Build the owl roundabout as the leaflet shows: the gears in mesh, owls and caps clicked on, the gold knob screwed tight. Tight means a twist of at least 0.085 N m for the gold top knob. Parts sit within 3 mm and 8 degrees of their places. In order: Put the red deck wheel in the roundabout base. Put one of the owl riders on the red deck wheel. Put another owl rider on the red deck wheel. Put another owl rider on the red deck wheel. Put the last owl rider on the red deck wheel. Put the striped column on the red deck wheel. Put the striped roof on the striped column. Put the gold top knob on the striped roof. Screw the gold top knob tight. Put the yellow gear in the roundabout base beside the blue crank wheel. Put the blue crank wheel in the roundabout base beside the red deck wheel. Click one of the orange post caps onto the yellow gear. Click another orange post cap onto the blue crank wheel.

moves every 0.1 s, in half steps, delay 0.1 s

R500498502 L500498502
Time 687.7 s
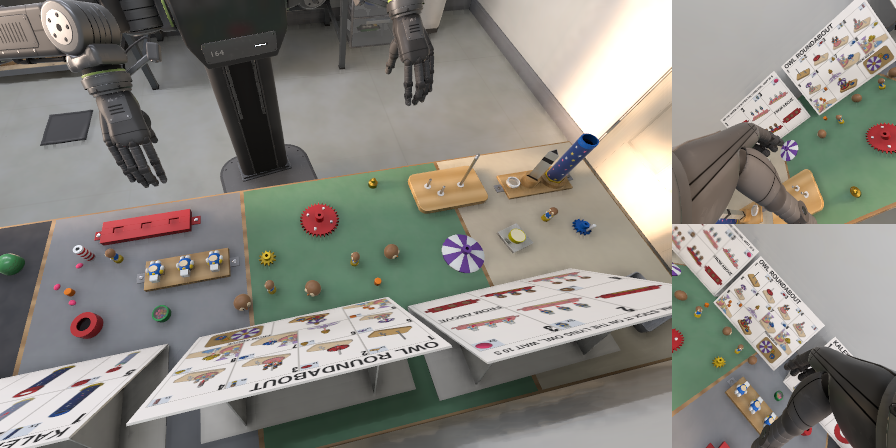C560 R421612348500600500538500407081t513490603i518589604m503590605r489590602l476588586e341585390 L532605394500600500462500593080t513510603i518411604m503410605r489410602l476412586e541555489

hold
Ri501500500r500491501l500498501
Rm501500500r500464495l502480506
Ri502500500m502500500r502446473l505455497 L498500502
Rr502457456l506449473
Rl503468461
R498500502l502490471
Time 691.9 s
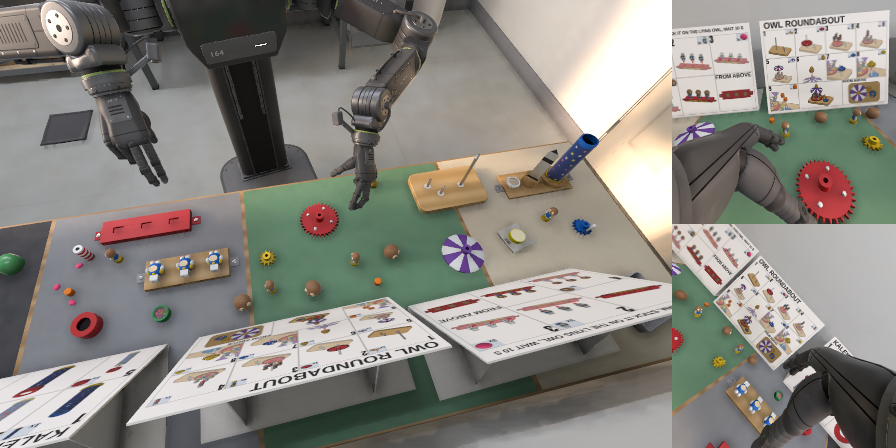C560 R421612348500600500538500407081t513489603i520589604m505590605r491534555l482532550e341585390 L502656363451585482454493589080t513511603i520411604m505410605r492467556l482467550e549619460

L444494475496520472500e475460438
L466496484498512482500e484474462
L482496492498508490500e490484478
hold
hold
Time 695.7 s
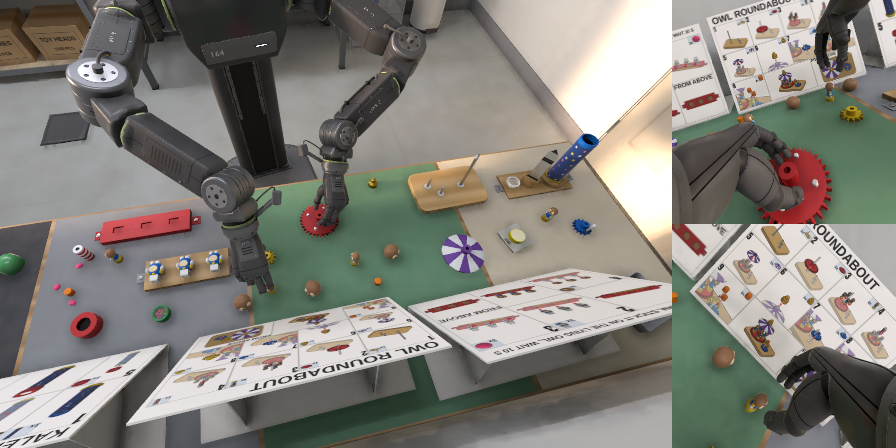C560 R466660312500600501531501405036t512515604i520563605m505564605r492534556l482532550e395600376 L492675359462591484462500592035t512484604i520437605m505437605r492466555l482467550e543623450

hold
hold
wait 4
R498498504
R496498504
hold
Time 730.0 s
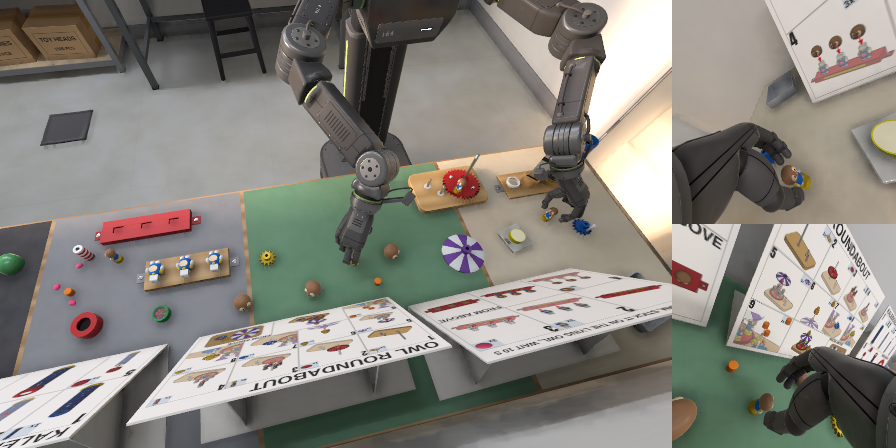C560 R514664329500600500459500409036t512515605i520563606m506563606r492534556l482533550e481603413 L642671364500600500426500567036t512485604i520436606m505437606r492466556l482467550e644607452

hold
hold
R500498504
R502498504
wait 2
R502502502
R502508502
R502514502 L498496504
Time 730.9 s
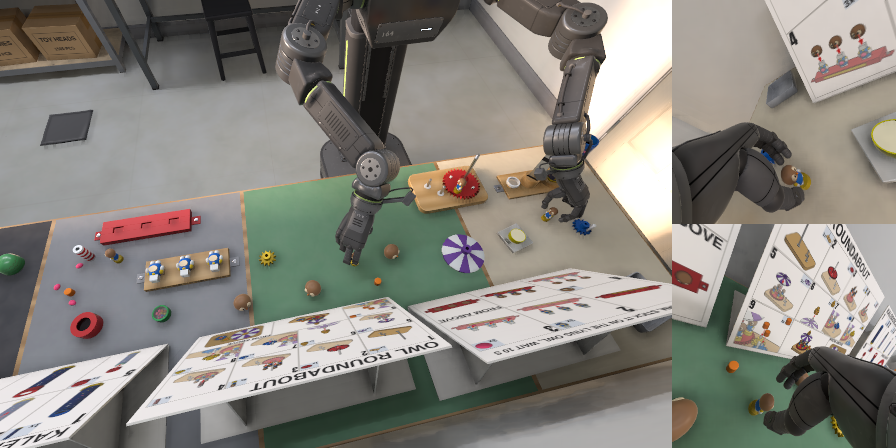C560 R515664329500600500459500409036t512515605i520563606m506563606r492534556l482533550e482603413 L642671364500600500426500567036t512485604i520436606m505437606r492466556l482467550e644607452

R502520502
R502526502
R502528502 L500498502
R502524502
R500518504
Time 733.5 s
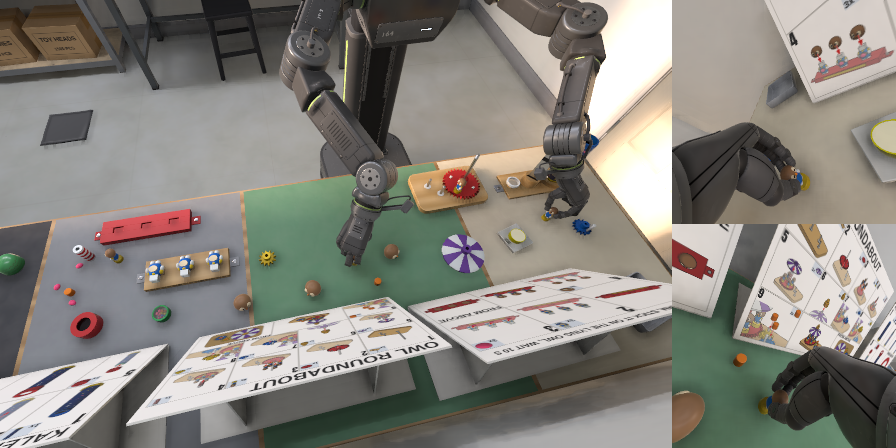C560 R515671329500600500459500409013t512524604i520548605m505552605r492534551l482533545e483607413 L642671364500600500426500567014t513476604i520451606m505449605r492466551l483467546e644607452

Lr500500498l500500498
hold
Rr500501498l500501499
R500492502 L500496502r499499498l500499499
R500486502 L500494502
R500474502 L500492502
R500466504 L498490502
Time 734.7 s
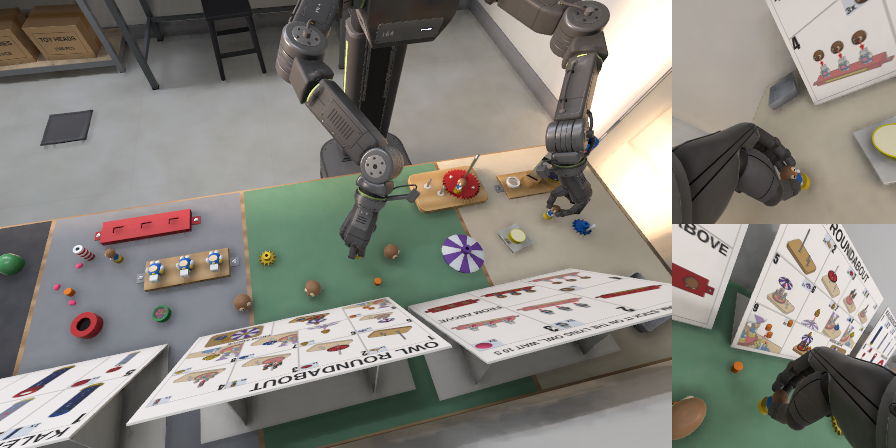C560 R518661332500600500460500408013t512524604i520548605m505552605r492535548l482534544e481600413 L642668364500600500426500567014t512476604i520451606m505448605r491465547l482465543e644606452

R567464571500492500500 L500484504
R573468573502492500500 L500484504
R573468575502492498500e514462500 L500486504
R573470575502492498500e520452502 L498484502
R573472577e528442504 L498484504
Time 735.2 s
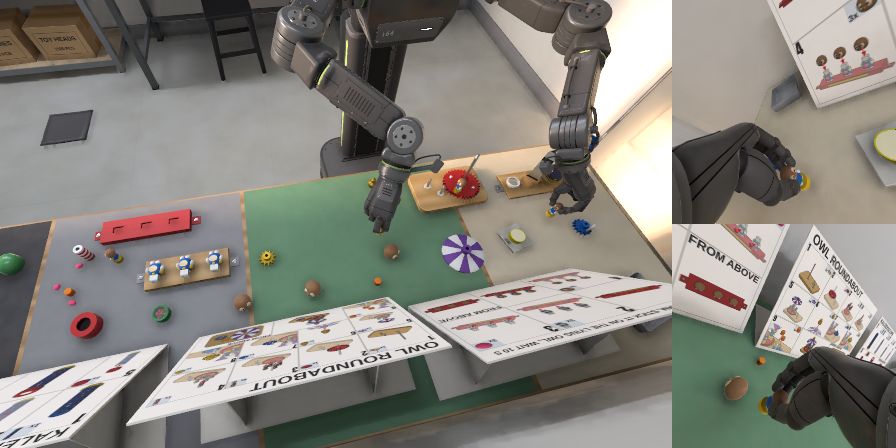C560 R530656344500600499464500407013t512524604i520548605m505552605r492535548l482534544e480595414 L642666364500600500426500567014t512476604i520451606m505448606r491465547l482465543e645605452

R575474579502494500500e536444504 L496482504
R575478579502494500500e542444505 L496484506
R575486579502492500500e546456503 L496482506
R575494579500492500500e552460503 L494482506
R577500579e558464505 L492480508500502500500
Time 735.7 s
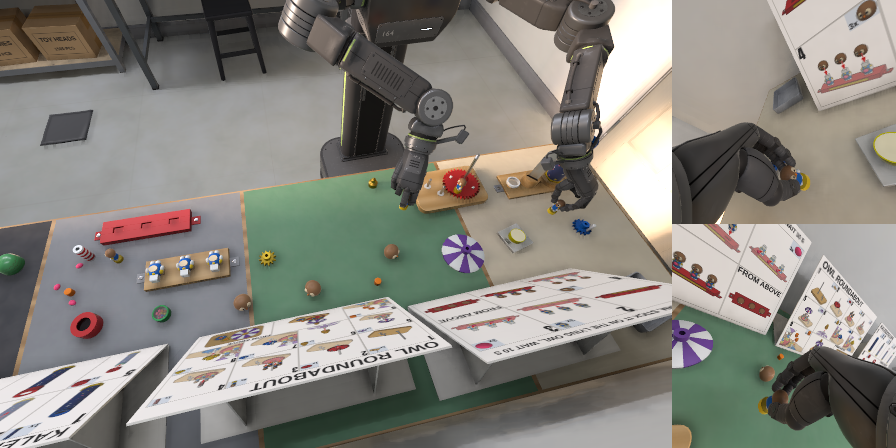C560 R545651359501600500468500405013t512525604i520548605m505552605r492535548l482534544e486584415 L642663364500600500426500567014t512476604i520451606m505448606r491465547l482465543e645603453

R577504579500494500500e562472503 L488480512500504500500
R579504579502494500500e566476505 L486480514498504500500
R579506577502492500500e572472509 L486478514498504500500
R577508577502492500500e574478509 L482478514498506500500
R575510577 L480478514
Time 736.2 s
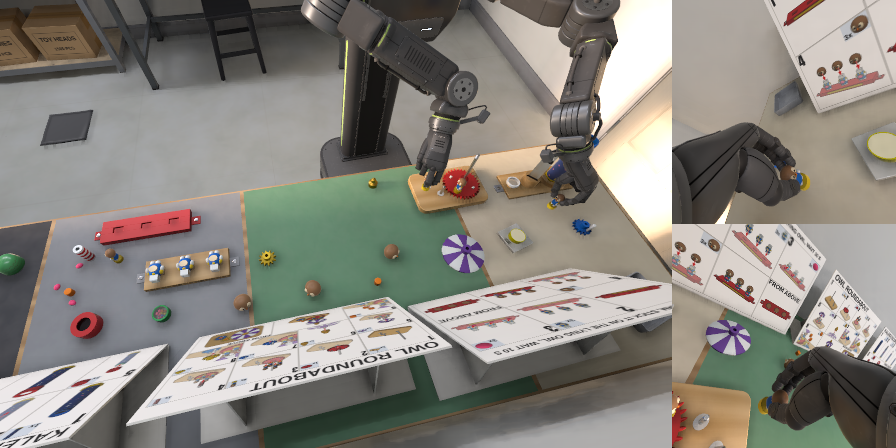C560 R562653375501600500473500404013t512525604i520548605m505552605r492535548l482534544e500576416 L639659366500600499428501569014t512476604i520451606m505448606r491465547l482465543e647601454

R573510575500494500500 L478476516498506500500
R571508571500494500500 L480476516
R563512561500494500500 L478474518498506500500t502488496r500499500
R553516547 L478476518
R542522531 L478474518500506500500e506482508
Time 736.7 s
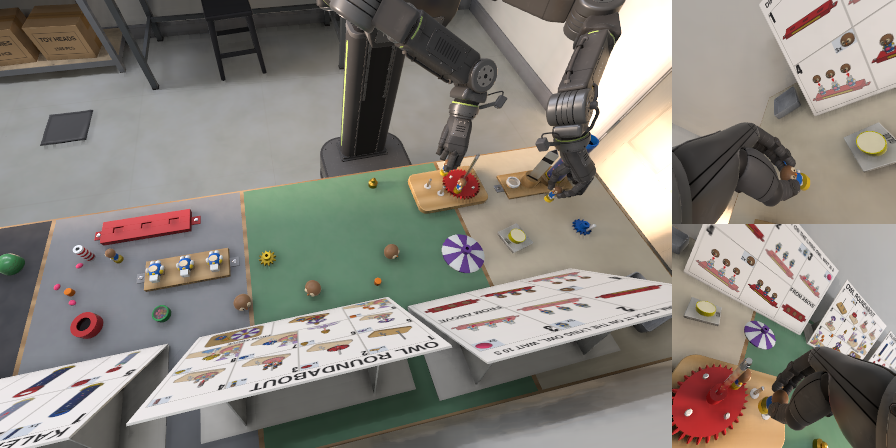C560 R575655388500600500477500403013t512525604i520548605m505552605r492535548l482534544e513576418 L635655369500600498430502572014t512476604i520451606m505448606r492464547l482465543e650598456

R532526520 L478476516500506500500e504484506
R526526510500498498500 L480476516e502476506
R520526506 L480480516500504500500e502480506
R516522502 L484482512498504500500e500478504
R512516502 L486488510e498482502
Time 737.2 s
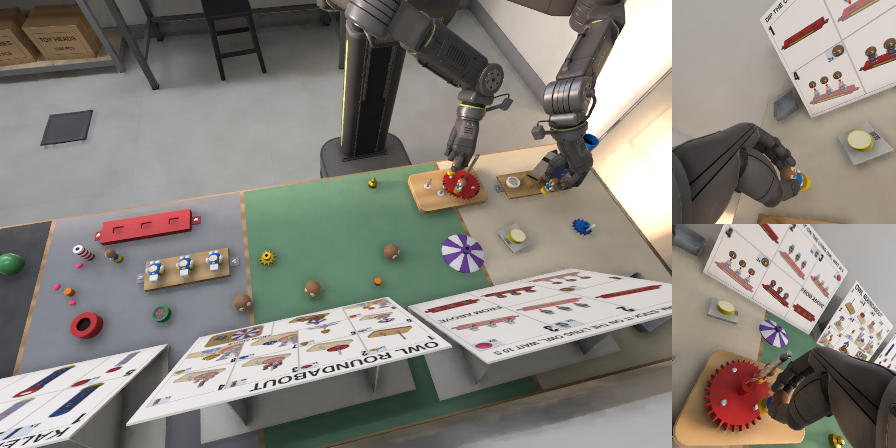C560 R581660391501600500478500403013t512525604i520548605m505552605r492535548l482534544e518580418 L632651372500600497433502574014t512476604i520451606m505448606r492464547l482465543e651594458

L492492506e496488498
R502504502 Le496494498
hold
hold
hold
hold
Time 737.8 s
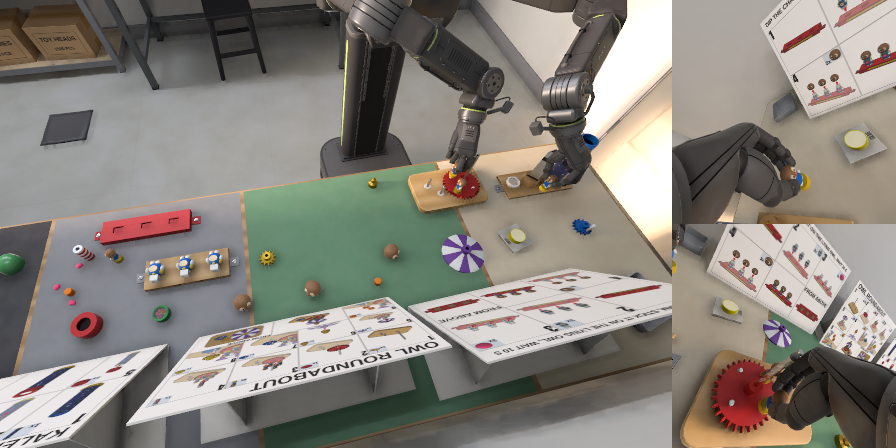C560 R582661390501600500478500402013t512525604i520548605m505552605r492535548l482534544e519582418 L631650372500600497433502574014t512476604i520451606m505448606r492464547l482465543e651592458

hold
hold
R496500500 L496498502
hold
hold
hold
R498498502
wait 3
R498500504
hold
R498502506
R496502504
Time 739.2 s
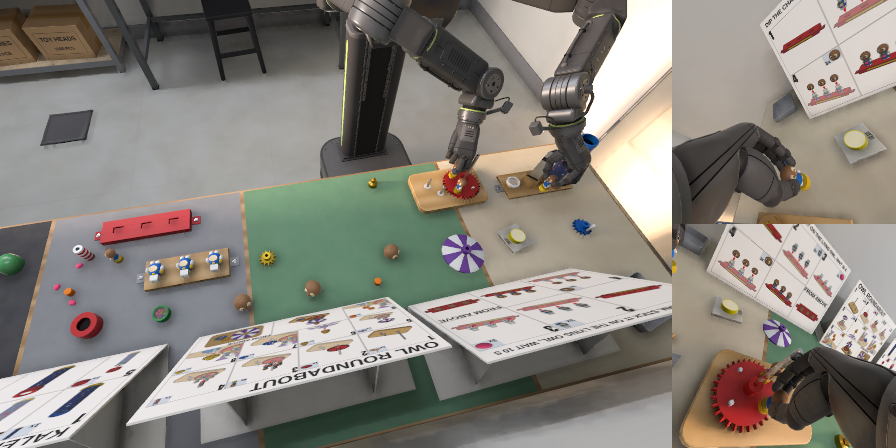C560 R582662391501600500478500402013t512525604i520548605m505552605r492535548l482534544e519582418 L631650372500600497433502574014t512476604i520451606m505448606r492464547l482465543e651592458

R496504504
hold
R498502502
R498502502
R498502502
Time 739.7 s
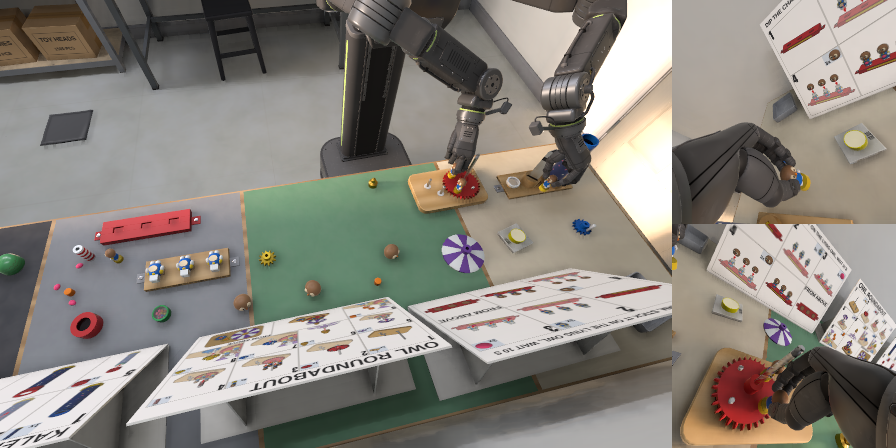C560 R581662391501600500478500402013t512525604i520548605m505552605r492535548l482534544e519582418 L631650372500600497433502574014t512476604i520451606m505448606r492464547l482465543e651592458

R498502502
R498502502
R498502502
R498504500
hold
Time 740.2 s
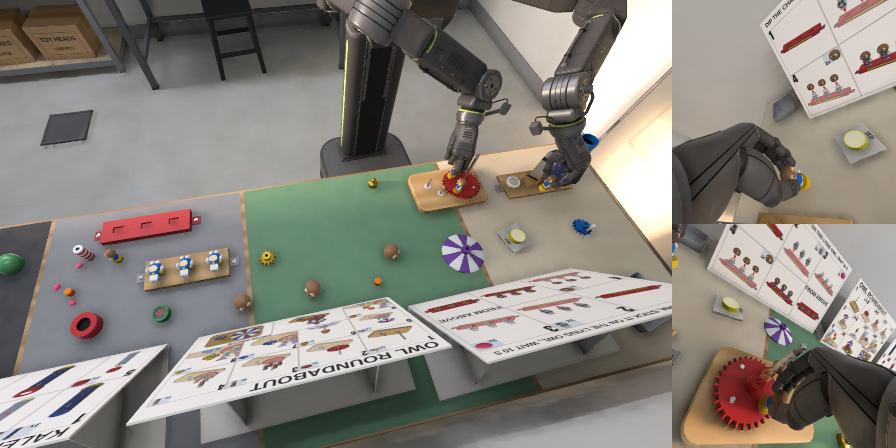C560 R581663391501600500478500402013t512525604i520548605m505552605r492535548l482534544e520582418 L631650372500600497433502574014t512476604i520451606m505448606r492464547l482465543e651592458

R498504502
R498502502
hold
R498502502
hold
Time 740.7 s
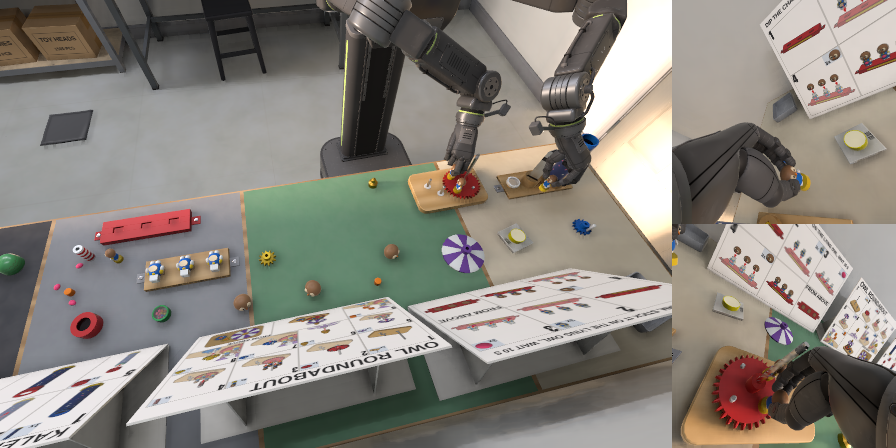C560 R581664391501600500478500402013t512525604i520548605m505552605r492535548l482534544e520583418 L631650372500600497433502574014t512476604i520451606m505448606r492464547l482465543e651592458

L498498500
R498500502
hold
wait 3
R498496502
hold
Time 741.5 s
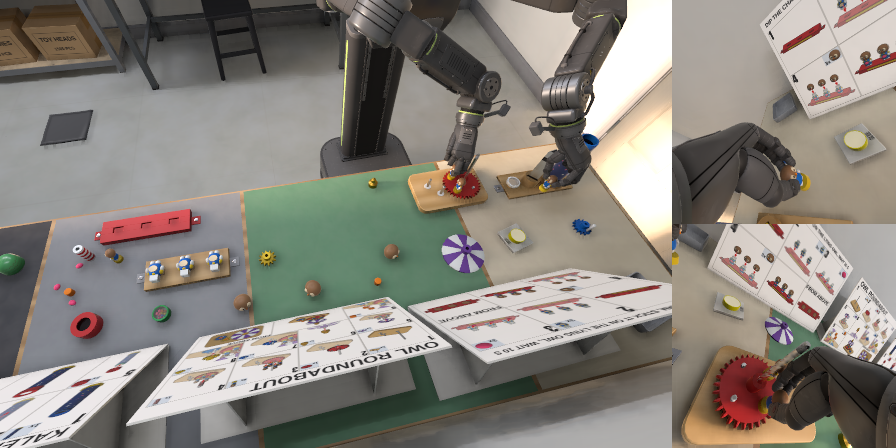C560 R582664391501600500478500402013t512525604i520548605m505552605r492535548l482534544e520583418 L631650372500600497433502574014t512476604i520451606m505448606r492464547l482465543e650592458

hold
R496494502
hold
R496494500
hold
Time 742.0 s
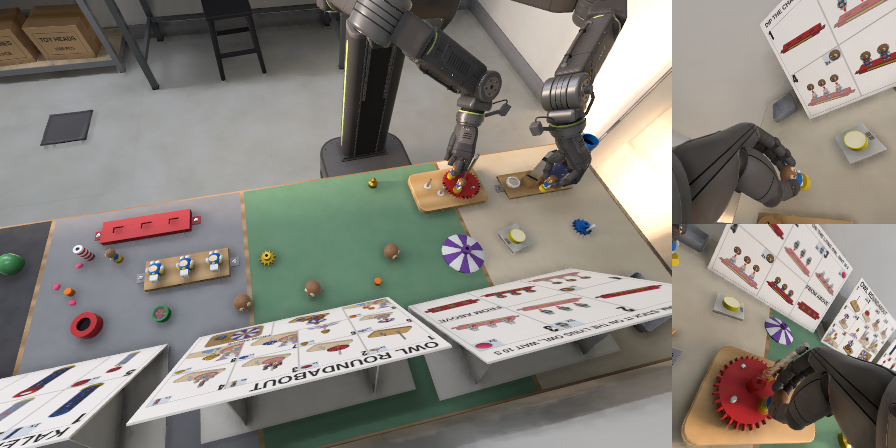C560 R582664391501600500478500402013t512525604i520548605m505552605r492535548l482534544e520583418 L631650372500600497433502574014t512476604i520451606m505448606r492464547l482465543e650592458

hold
hold
hold
R498500502t502514496i498494498m500493497r500501499l500501499
Rt501505499i499498499m500498499l500501500
Rt500499500i500501500m500501500r500499500l500500501
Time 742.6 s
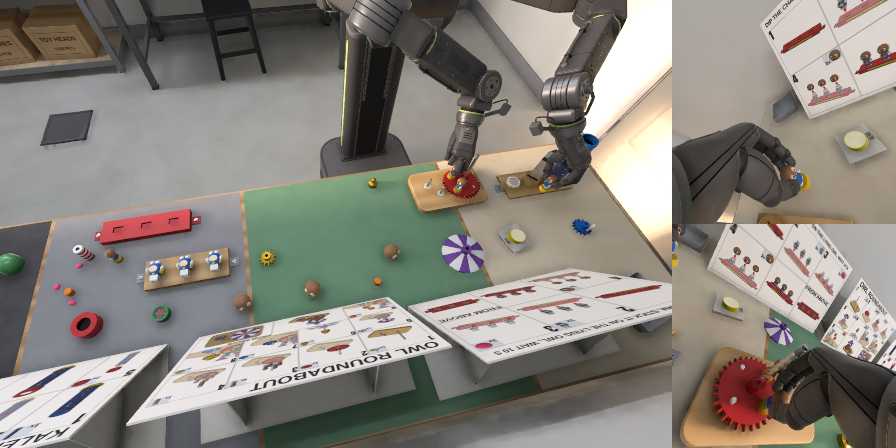C560 R582663391501600500478500402013t512524604i520548605m505552605r492535548l482534543e519583418 L631650372500600497433502574014t512476604i520451606m505448606r492464547l482465543e650592458

Rt500499500i500501500m500501500r500499501l500499501 Lt501488497m499507497
Rt500498500i500501500m500502500
Rt500498500i500502500m500502500
Rt500496500i500504500m500504500
hold
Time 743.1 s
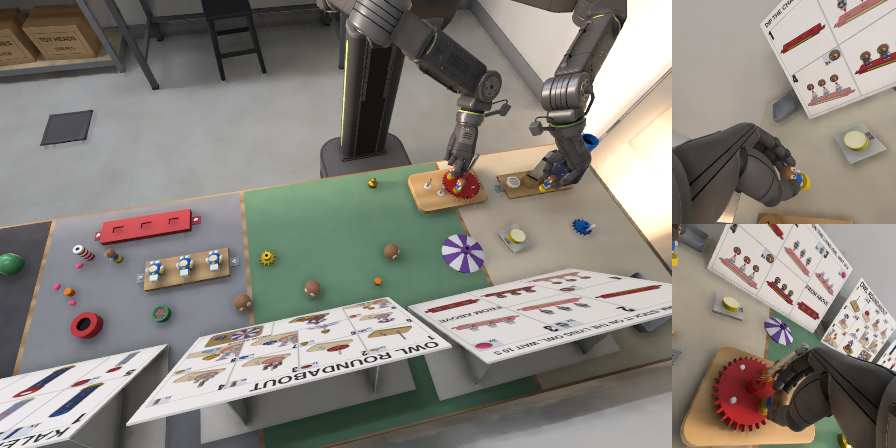C560 R582664391501600500478500402019t512521604i520551606m506555605r492534548l482534544e520583418 L631650372500600497433502574014t512476604i520451606m504449605r492464547l482465543e650592458

Rt500499500i500506500r500500502l500500501
Rt501501500
Rr500500504l501499504
hold
Rt500501500l500500503
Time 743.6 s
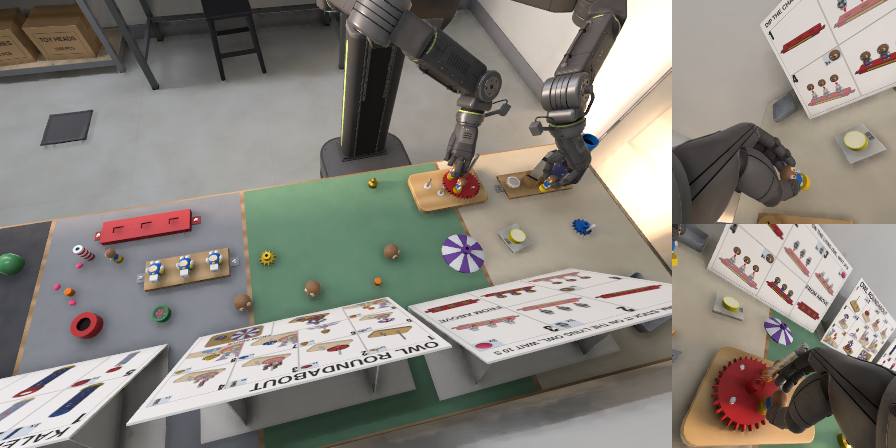C560 R581664391501600500478500402025t512520604i520557606m506558606r492534551l482534546e520583418 L631650372500600497433502574014t512476604i520451606m504449605r492464547l482465543e650592458

Rr500500502l500500501
Rl500500502
Rr500500502
hold
Rr500500501
R496494502
R494488504
R492480504
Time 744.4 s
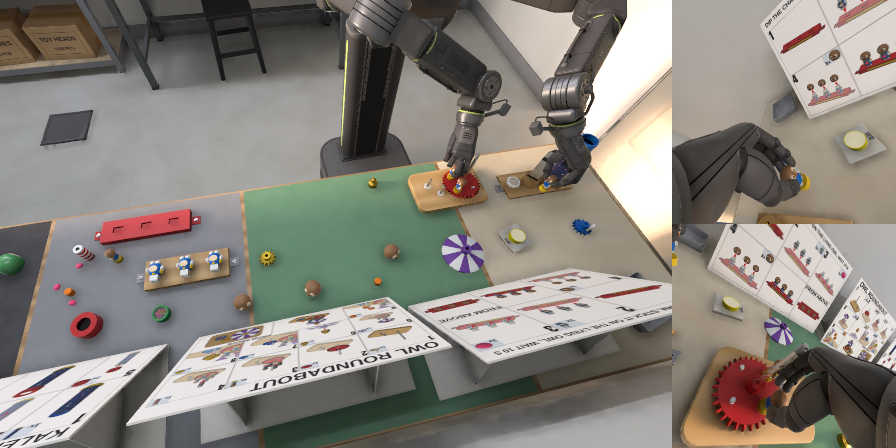C560 R581664391501600500478500402024t513521604i520558606m506558606r492534555l482533550e520583418 L631650372500600497433502574014t512476604i520451606m504449605r492464547l482465543e650592458

R488472506t500498500i499502500m500502500
R480466504500498500500t500497500i499503500m500503500
R470464502500494500500
R454466499500484502500
R440470495500474502500
